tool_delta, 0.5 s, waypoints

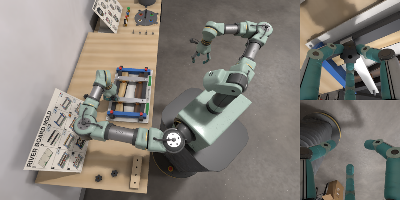R 329 832 712, 0 100 0, 91 1 40, 64, tips 0 -40 147, 35 20 147, -35 20 146. L -256 903 454, 0 100 0, 1 0 100, 28, tips 0 22 146, 19 -11 146, -20 -11 147. Base. Camera 1002, -1 90 43, 100 1 0

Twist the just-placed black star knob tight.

R500500500500500500499t500499499i500500500m499500500 L499500500500500616485t500486494i485511491m516509492 B500500500
